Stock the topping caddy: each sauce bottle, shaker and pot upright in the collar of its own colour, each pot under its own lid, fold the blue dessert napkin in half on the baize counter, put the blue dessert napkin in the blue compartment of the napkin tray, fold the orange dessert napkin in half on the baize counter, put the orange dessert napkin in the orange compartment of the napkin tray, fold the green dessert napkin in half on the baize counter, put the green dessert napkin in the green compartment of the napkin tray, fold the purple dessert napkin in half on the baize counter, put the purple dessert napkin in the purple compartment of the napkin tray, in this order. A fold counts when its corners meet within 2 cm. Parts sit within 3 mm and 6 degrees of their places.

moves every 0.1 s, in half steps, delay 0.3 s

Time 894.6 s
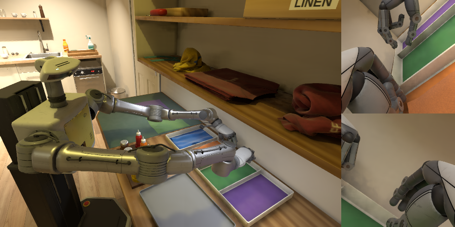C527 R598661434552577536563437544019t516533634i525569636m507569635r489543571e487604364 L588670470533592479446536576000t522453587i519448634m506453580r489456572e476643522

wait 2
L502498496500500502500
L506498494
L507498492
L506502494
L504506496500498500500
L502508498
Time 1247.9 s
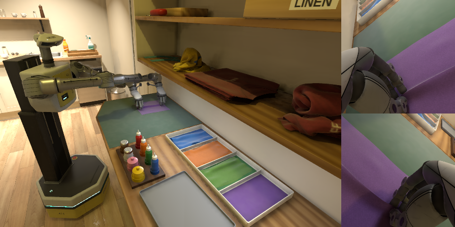C527 R436673606500600500557500418000t519549629i525562633m506560631r489543568e392598551 L480674629500600499450501586000t519451629i525438633m506441631r489456569e384636665

Rt500511496i499491497m500495498r500501497 Lt500490496i499510497r500499497
Rt499506498i500492498m500496499r500501497 Lt499493498i499509498m500503500r500499497
Rt499501500i500495499m500498500r500501497 Lt499498500i499506499m500501500r500499497
Rt498498502i500497500m500500501r500501497 Lt498502501i499504499m500500501r500499497
Rt498496502i500498500m500501501 Lt498504502i500503500m500499502
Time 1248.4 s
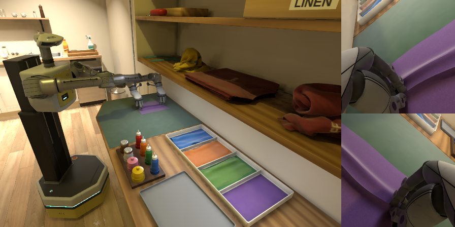C527 R436673607500600499557499418000t519549629i525562634m506560632r489544564e392598551 L479673630500600499450501586000t519451629i525437634m506442632r489456564e384636665

Rt498495502i500499500r500502499 Lt498505502i500502500m501498502r500499499
Rm500501501r500501501 Lt498506502i500501500m501498501r500499501
Rt499496501m500502501r500500503 Lr500500503
Rt499496501i500501501r500498504 Lt498508502i501495501m500494501r500501508
Rr500498504 Li501494501
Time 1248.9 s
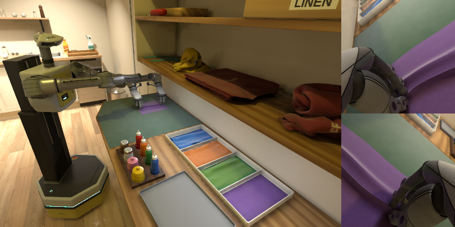C527 R436673606501600499557499418001t518543632i525561634m506560634r489546561e391598551 L479673629500600498450501586001t518456632i525439634m507440634r489454561e384636665

Rt499497501r500499503 Lr500501506
Rm500501501r500500503 Lt499506502i501495502r500501504
Lt499506502i501495502m500498501
Rr500499502 Lt499503501i501497501m500500501
Rt500504499i500498499m500498499 Lt500498501i500502501m500504501
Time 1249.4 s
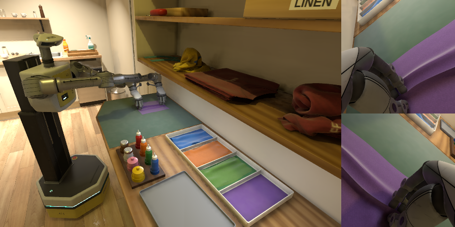C527 R436673607501600499557499418005t517540633i525561635m506562634r489544567e391597551 L479673630500600499450501586009t517461633i525436635m507435635r489456570e384636665

Rt501510497i499495498m500496498r500500498 Lt500497500i500504500m500505500
Rt501514495i499493498m500494497r500500497 Lt501496500i500505500m500505500
Rt501511496 Lt501494500i500507500m500506500
R498502498t500509497r500501497 L498506498i500506500m500505500
R498502498t500509497m500497499r500501497 L498506498t501494500i500507500m500506500
R498500500t500510497r500501497 Lt501494499i500508498m500506499
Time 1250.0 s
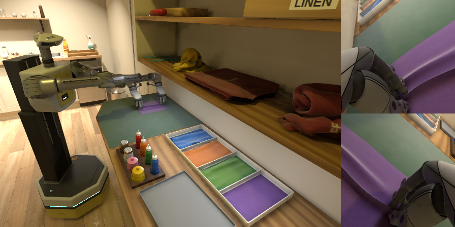C527 R436673607501600499557499418000t518545632i525559634m506558633r489544566e391598551 L479673630500600499450501586005t517461635i526439636m507440636r489456572e384636665

Rt500510496i499494498m500496499r500501497 Lt501493499m500506499
R498500498t500510496 L496504500t501493498i498504499m500503498
R498498498t500510496r500501498 Lt502485496i497506498m499506497r500500497
Rt500511496r500501499 Lt503479492i496510496m499510494
Rt500511496 Lt503478492i497511496r500500497
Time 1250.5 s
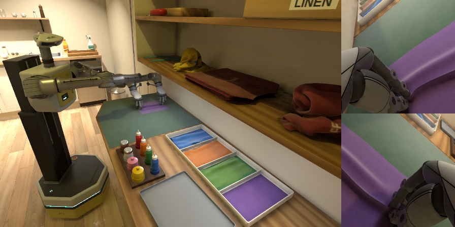C527 R436673607500600499557499418000t518546632i525559635m507558633r489545561e391597551 L479673630500600499450501586000t517458636i527445636m507445636r489456572e384636665

Rt500511496 Lt503478492r500500497
Rt500511496i499493498m499495498 Lt503478492r500500497
Rt500511496 Lt503478492i496511496m497511495r500500497
Rt501511496 Lt503478492r500499497
Rt501511496 Lt503478492r500499497
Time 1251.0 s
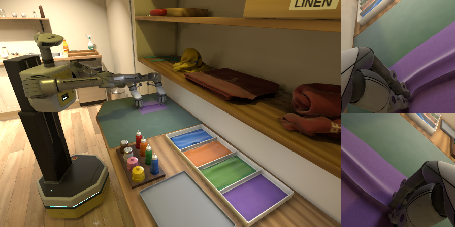C527 R436673607500600499557499418000t518546632i525559635m507558634r489546560e392597551 L479673630500600499450501586000t517457636i527445636m508445636r489456567e384636665

Rt501512496i498493497 Lt503478492r500499497
Rt501512496 L496502500t503478492r500499497
R498492498t501512496m500495498 L498496498t503478492
R498484498t501511496 L498490498t503478492r500499498
R498478498t501511495i499492497 L498480498t503478492r500499499
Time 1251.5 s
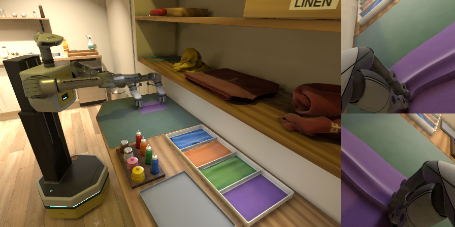C527 R436673607500600499557499418000t518546633i525559635m506557634r489546560e392597551 L479673630500600499450501586000t517457636i527445636m505447636r489455562e384636665

R496474498t501512495 L496474500500500500500t503478492
R496472496t501512495 L496470500t503478492
R496470496t501512495 L498470498t503478492
R498472496t501512495 L498470498t503478492
R498474496t501512495 L496474498t503478492
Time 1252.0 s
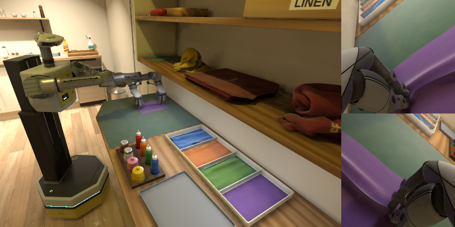C527 R436669607500600500557500418000t518546633i526559635m506557634r489546560e392594550 L479669630500600499450501586000t517457636i527445636m505447636r489453560e384634666

R498484496t501512495 L496482498t503478492
Rt501512495 Lt503478492
R498498498t501512495 Lt503478492
Rt501512495 Lt503478492
Rt501512495 Lt503478492
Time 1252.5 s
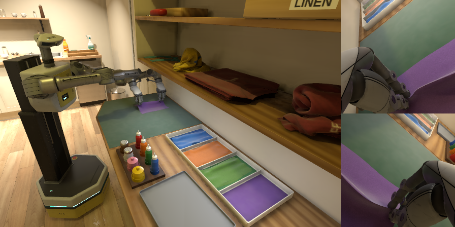C527 R436663607500600500557499418000t518546633i526559635m506557634r489546560e393591549 L479663630500600499450501586000t517457636i527445636m505447636r489453560e385632667

Rt501512495 Lt503478492
Rt501512495 Lt503478492
R496492494498500498500t501512495 L496490496498500498500t503478492
R493484490496500496500t501512495 L494482494496500498500t503478492
R489474487494500494500t501512495 L492472493492500497500t503478492
R487468485490500495500t501512495 L491466487490500495500t503478492
R487464483488502493500t501512495 L491460485488498493500t503478492
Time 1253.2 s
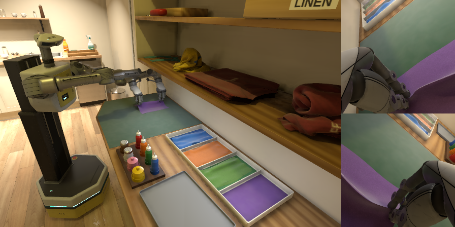C527 R436662606501600498557498418000t518546633i526559635m506557634r489546560e393590549 L479663630500600498450502586000t517457636i527445636m505447636r489453560e385632667

R489462481487502491500t501512495 L489460483488498493500t503478492
R490462477485500491500t501512495 L491460479485500491500t503478492
R490464473485500491500t501512495 L492464474485500491500t503478492
R492466470487500491500t501512495 L494466472486500493500t503478492
R494470466488500493500t501512495 L496468468488500493500t503478492
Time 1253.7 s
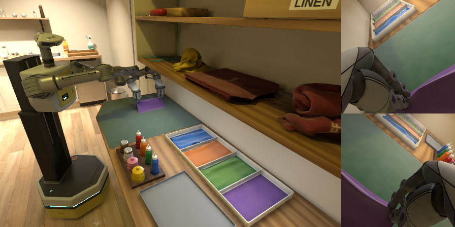C527 R434654602508599489556487418000t518546633i526559635m506557634r489546560e392583549 L477654626506599488449513585000t517457636i527445636m505447636r489453560e382633670

R496470464486500493500t501512495 L498470466488500493500t503478492
R496472464485500491500t501512495 L498474464485500491500t503478492
R498474466487502491500t501512495 L500476464485500491500t503478492
R504478466488502493500t501512495 L504480464488500493500t503478492
R508484461490500495500t501512495 L510484461492500495500t503478492
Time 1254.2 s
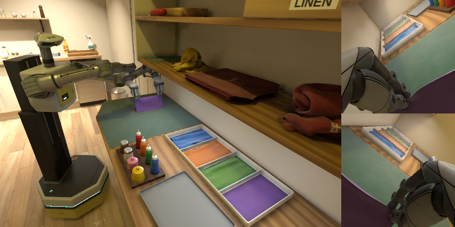C527 R433646594516596477555472421000t518546633i526559635m506557634r489546560e393576546 L477646618513596476451527583000t517457636i527445636m505447636r489453560e381636669

R511490457492500497500t501512495 L514488461494500496500t503478492
R515492455494500496500t501512495e505480482 L514490461494500496500t503478492
R517494457494500496500t501512495e499474490 L515492459494500496500t503478492
R517492459t501512495e495472492 L517494459494500496500t503478492
R516494461496500498500t501512495e496476494 L519496457494500496500t503478492
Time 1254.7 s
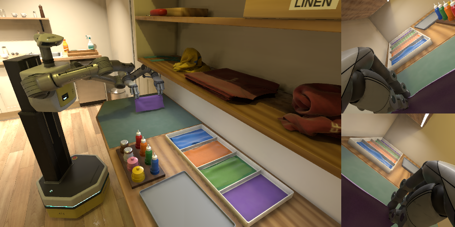C527 R436642584521593469552462424000t518546633i526559635m506557634r489546560e395571541 L480642608518593468452537580000t517457636i527445636m505447636r489453560e384638664

R517494459494500496500t501512495e496478494 L519496457494500496500t503478492
R517494459494502496500t501512495e499484492 L519492459496500494500t503478492
R517494459494502496500t501512495 L515494459496500494500t503478492
R517494459494500496500t501512495 L515494459494500494500t503478492
R517496459496500496500t501512495 L515496459494500496500t503478492
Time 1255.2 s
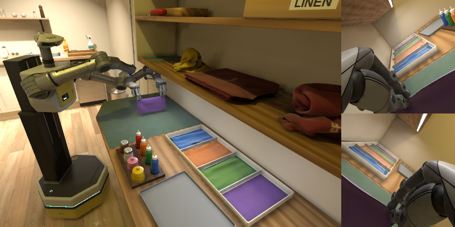C527 R441641573524590464551457426000t518546633i526559635m506557634r489546560e394564538 L485641597520590462454543578000t517457636i527445636m505447636r489453560e388638657

R517496459496500496500t501512495 L517494459496498496500t503478492
R514494463496500496500t501512495 L516494461496498496500t503478492
R510494469496500496500t501512495 L512496467496500496500t503478492
R509496477496500498500t501512495 L506496476t503478492
R505498484t501512495 L503496484498500498500t503478492
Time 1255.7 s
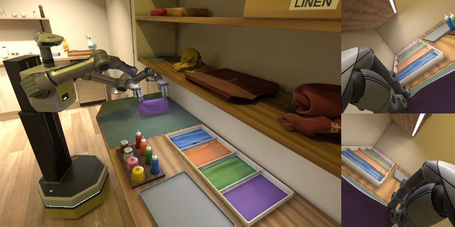C527 R446640563526588460550452428000t518546633i526559635m506557634r489546560e396561533 L491640587523588458455548576000t517457636i527445636m505447636r489453560e392638650

R501498490498500498500t501512495 Lt503478492
Rt501512495 Lt503478492
Rt501512495 L498496498t503478492
Rt501512495 Lt503478492
Rt501512495 Lt503478492
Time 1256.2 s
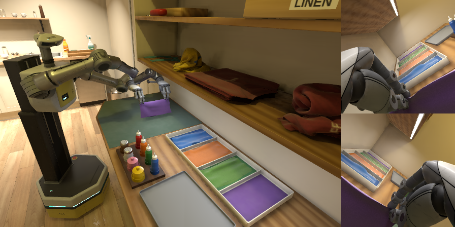C527 R449639558528586458549449429000t518546633i526559635m506557634r489546560e396561531 L492640582524587456456550575000t517457636i527445636m505447636r489453560e393639647

Rt501512495 Lt503478492
Rt501512495 Lt503478492
Rt501512495 Lt503478492
Rt501512495 Lt503478492
Rt501512495 Lt503478492
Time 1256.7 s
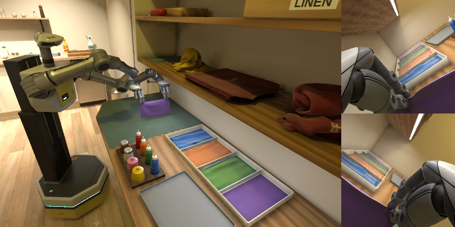C527 R449639558528586458549449429000t518546633i526559635m506557634r489546560e396561531 L493639582524587456456550575000t517457636i527445636m505447636r489453560e393638647

Rt501512495 Lt503478492
Rt501512495 L498498498t503478492
R496500498502500502500t501512495 L496500500502500500500t503478492
R496506500506500504500t501512495 L494504500504500502500t503478492
R494512504508500505500t501512495 L492510505508500503500t503478492
R493518508512500507500t501512495 L491516509512500505500t503478492
R491520513512500507500t501512495 L487518513512500507500t503478492
R489520515512500507500t501512495 L485518517512500507500t503478492
R487518519512500507500t501512495 L485518521512500507500t503478492
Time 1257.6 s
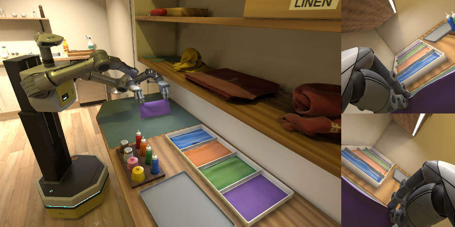C527 R448642560525590463551455426000t518546633i526559635m506557634r489546560e397562530 L491642584522589461455545577000t517457636i527445636m505447636r489453560e393638648

R485518519512500507500t501512495 L485518519512500507500t503478492
R485516519510500507500t501512495 L485516519510500505500t503478492
R485514521510498505500t501512495 L485514521510500505500t503478492
R483514523508498505500t501512495 L483512523508500505500t503478492
R483514523508500505500t501512495 L483512523508500505500t503478492
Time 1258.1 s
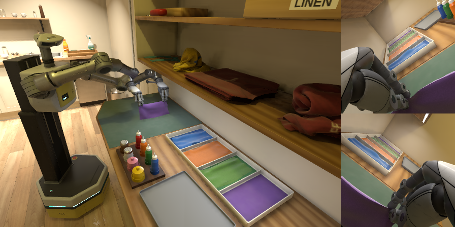C527 R445648565518594472553467422000t518546633i526559635m506557634r489546560e398565529 L488648589517594470452534581000t517457636i527445636m505447636r489453560e392637651

R485514523508500505500t501512496 L483514523508500503500t503478492
R485512523508500503500t501512496 L483512523508500503500t503478492
R483512523506500504500t501512495 L483512523508500505500t503478492
R483512523506500504500t501512495i498492497m500494497 L485510523506500506500t503478492
R484512525506500504500t501512495 L484512525506500504500t503478492
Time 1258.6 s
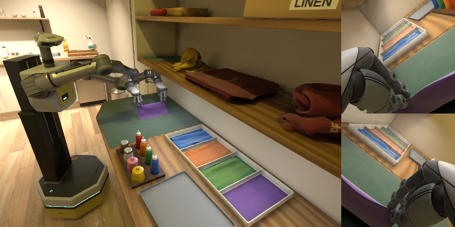C527 R441652572514597479555475420000t518547633i526559635m506557634r489546560e399568531 L484652596513597478451526583000t517457636i527445636m505447636r489453560e389638656

R484512525506500504500t501512495 L482512525506500504500t503478492
R483512523506500504500t501512495 L482514525506500504500t503478492
R483512523506500504500t501512495 L485514523506500504500t503478492
R485514523506500504500t501512495 L485514523506500504500t503478492
R485514523506500504500t501512495 L483514523506500504500t503478492
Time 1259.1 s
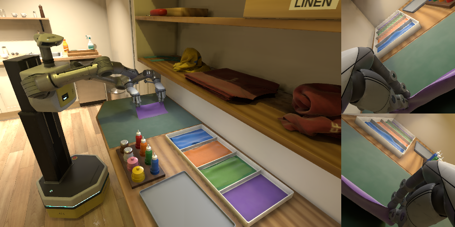C527 R437656579511598484556481419000t518547633i526559635m506557634r489546560e398572534 L480656603509598483450519584000t517456636i527445636m505447636r489453560e386638660

R485514521506500504500t501512495 L485514523t503478492
R487512519t501512495 L487510519504500502500t503478492
R491510515504500502500t501512495 L489506515504500502500t503478492
R493506508t501512495 L493506508t503478492
R494502504t501512495 L494504504502500502500t503478492
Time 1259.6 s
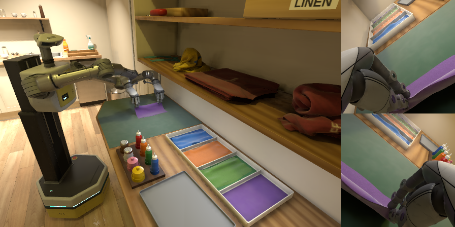C527 R434660586508599488556486418000t518547633i526559635m506557634r489546560e397575538 L477660610507599487449515585000t517456636i527445636m505447636r489453560e383639664

Rt501512495 Lt503478492
Rt501512495 Lt503478492
Rt501512495 Lt503478492
Rt501512495 Lt503478492
R496500498t501512495 L498498498t503478492
R496502500502500502500t501512495 L498502502t503478492
R494506504t501512495 L496506506502500500500t503478492
R493510508502500502500t501512495 L495510508504500502500t503478492
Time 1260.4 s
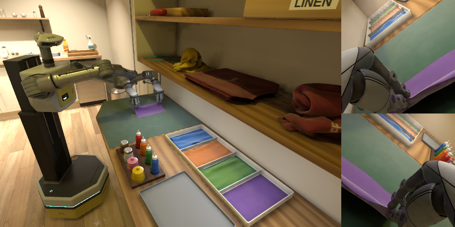C527 R433661588507599490556488418000t518546633i526559635m506557634r489546560e397577539 L476661612506599489449513585000t517456636i527445636m505447636r489453560e383639665

R491514511502498502500t501512495 L493512510t503478492
R491514511504500502500t501512495e502526504 L493512510504500502500t503478492
R493514508504500502500t501512495e504530500 L493512510504502502500t503478492
R493514508504500502500t501512495e504532500 L493512508504502502500t503478492
R493516508504500502500t501512495e504532502 L493512510504500502500t503478492
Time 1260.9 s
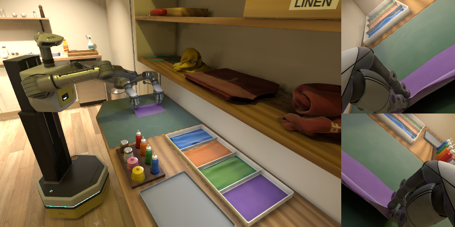C527 R431664590505599491557490418000t518546633i526559635m506557634r489546560e397580540 L475664614505599491449511585000t517456636i527445636m505447636r489453560e382640666

R491516509t501512495e502530504 L491512511t503478492
R490516507502500502500t501512495e500528504 L493512508502500502500t503478492
R490516507t501512495e500530502 L492514506502500502500t503478492
R496510504t501512495e500526502 L496510504t503478492
R496506502502500500500t501512495e498514502 L496506502t503478492
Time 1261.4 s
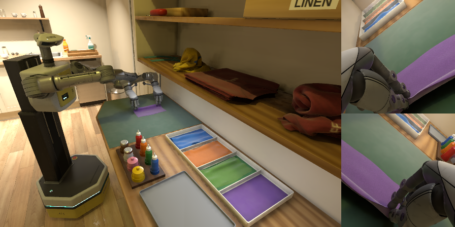C527 R430668593503600494557493418000t518547633i526559635m506557634r489546560e398586540 L473668617503600494449507586000t517456636i527445636m505447636r489453560e380640667

Rt501512495 Lt503478492e504504500
Rt501512495i498491497 Lt503478492
Rt501512495 Lt503478492
Rt501512495 Lt503478492
Rt501512496 Lt503478492
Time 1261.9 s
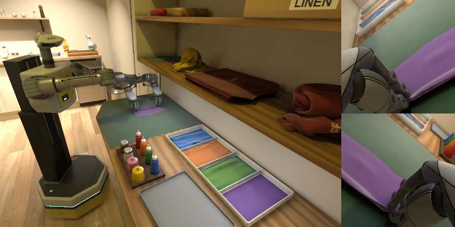C527 R429670594503600495557494418000t518547633i526559635m506557634r489546560e398588540 L473670618502600494449506586000t517456636i527445636m505447636r489453560e380640668

Rt500508497i498495498m500497499r500500501 L498498500t502483493i497507497m501505496r500500501
R496498502t498495500i499505500m501507501r500498505 L496498502t500498497i500493501m502492499r500502505
R496498504t497482501i500514500m501517501r500500507 L496498502t498514499i500483500m501485499r501504508
R494498504t496479501i500516500m501519501r500498509 L496498504t497519499i500480500m500481500r500503508
R494498504t497483501i500513500r500498507 L494498504t497519500i500482498m500482501r500501506
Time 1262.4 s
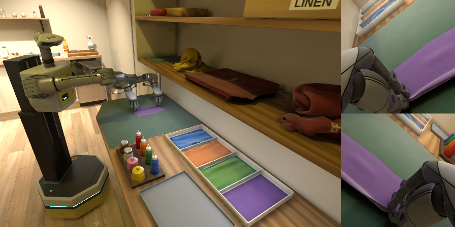C527 R429671594503600495557495418000t518546633i525560635m506558634r489546562e398589540 L473670619502600494449506586000t517457635i526445636m506446635r489454562e379641668

R492498505i500506500r500498504 L492498505t499509500i499490499
R492496506 L492496505i499496500m500495501
R492496506 L492496506m500499500r500500501
R492496506 L492496506
R494494504 L494494504
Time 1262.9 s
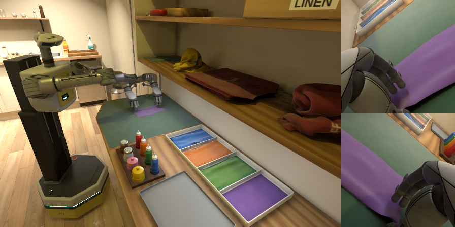C527 R428670596503600495557495418036t514525634i525577635m507577635r489543571e397589542 L472670620502600494449506586036t514476634i526423636m507423635r489457571e378641669

R496492504t500501500 L494492504
R496490504 L494490504
R494488504 L494488504
R494486502 L496484504
R496484500 L496482502
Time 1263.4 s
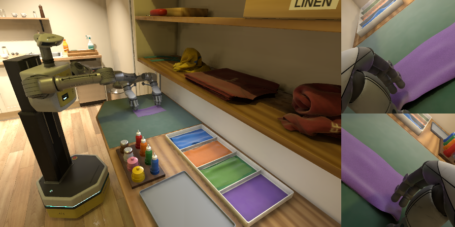C527 R427669598503600495557495418036t514525634i525577635m507577635r489543571e396588543 L470669622502600494449506586036t514475634i525423636m507423635r489457571e377640670

R498482498 L496480498
R498486498 L498484498
R498492498
L498496498
hold
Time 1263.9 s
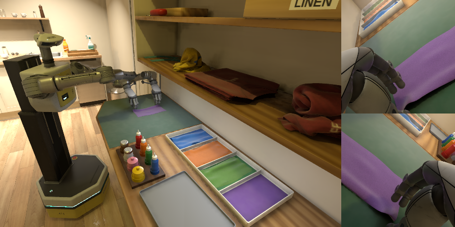C527 R426666599503600495557494418035t514525634i525577635m507577635r489543571e396586543 L470665623502600494449506586036t514475634i525423636m507423635r489457571e378639671

hold
R498494494 L500494498502500500500
R497488490502500502500 L502488496504500502500
R497478484504500504500 L506480494504500502500
R497470478506500504500 L508472494506500504500
R497470478506500504500 L506472494506500504500
R497480484 L504478496506500502500
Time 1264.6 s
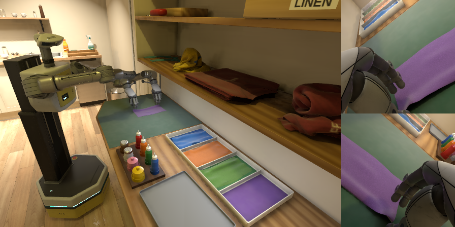C527 R426664598502600496557496418035t514525634i525577635m507577635r489543571e397584541 L471664623502600496449504586036t514475634i525423636m507423635r489457571e379637671

R497490492 L500488498
hold
R498496498
L498498498
hold
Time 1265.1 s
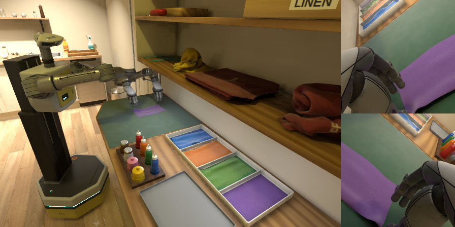C527 R426659594500600499557500418035t514525634i525577635m507577635r489543571e399581536 L472659622500600500449500586036t514475634i525423636m507423635r489457571e382633669

hold
R498502500 L498502498
R500506504502500500500 L496506500
R501512508 L494512502
R501516508502500502500 L492514503500500502500
R499518508 L492518501
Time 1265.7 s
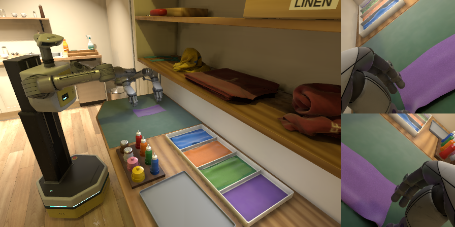C527 R426660595500600499557500418035t514525634i525577635m507577635r489543571e399582536 L472660622500600500449500586036t514475634i525423636m507423635r489457571e382634669

R500520506502500500500 L492520501
R501520508502500500500 L492522501502500500500
R503520508 L492520503
R500520506502500500500 L492520501
R500520504 L494520500
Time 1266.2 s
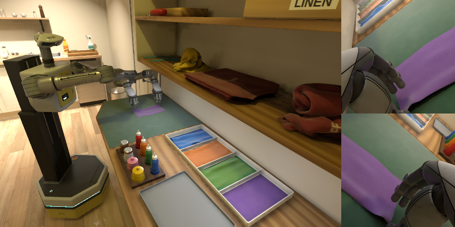C527 R427665597499600501557501418035t514525634i525577635m507577635r489543571e398586539 L471665623499600500449499586036t514475634i525423636m507423635r489457571e380636670

R500518502 L496520498
R500516500 L496518498
R498512500 L496512498
R498508500 L498506498
hold
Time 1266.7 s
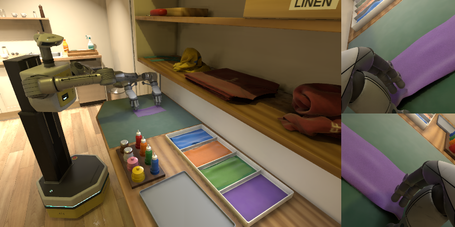C527 R427670599499600502557502418035t514525634i525577635m507577635r489543571e398590541 L470671624499600501449499586036t514475634i525423636m507423635r489457571e378639670

hold
hold
L498498498
R498500498 L498500498
R498502498 L498502498
R498502498 L498504498
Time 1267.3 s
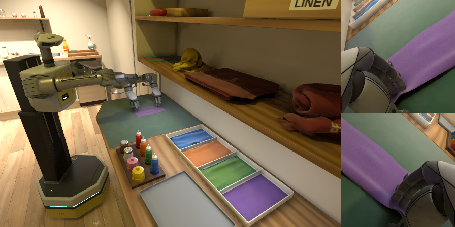C527 R428672599499600502557502418035t514525634i525577635m507577635r489543571e397590541 L470672624499600501449499586036t514475634i525423636m507423635r489457571e378640670

R498502496
R498504498
R498504498 Li501500500
R498504498
R500504496m499500501 L498504498
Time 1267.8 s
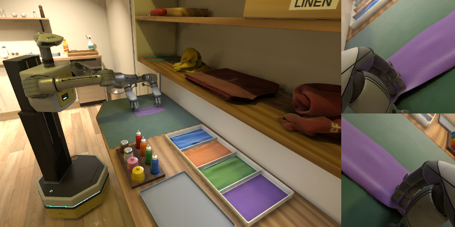C527 R428673599499600502557502418035t514525634i525576635m507576635r489543571e397591541 L470673623499600500449499586036t514475634i525424636m507423635r489457571e378640670

R500502494 L500504494502500502500
R501502492i500501501m499501501 L499504492
R501502492 L499504490
R503502490m500503501 L501502490i500497500m500499501
R503504490i501504501 L501502490
R503502490m500504502 L501502490i500495501m500498502
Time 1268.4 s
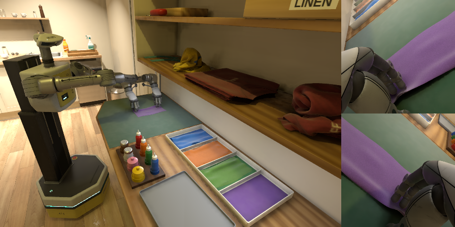C527 R428673599499600502557502418033t514525634i525574635m506574635r489543571e398591541 L470673623499600501449499586034t514475634i526426635m507424635r489457571e379640669

R503502490i501506501 L501504492m500497502
R503504492m501504502 L502504494m501496502
R502504494
Ri501505500m501505501 L500504496i501496501m500494502
Lm500494501
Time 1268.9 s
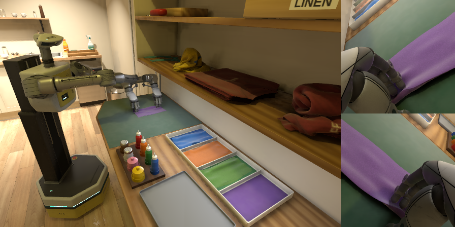C527 R429673597499600502557502418034t514525634i526576636m506575635r489543571e398591539 L471673621498600501449499586034t514475634i525425635m507426635r489457571e380640668

Rm500506501 Lm500494501
Ri500503501 Lm500494501
hold
Rm500505502
hold
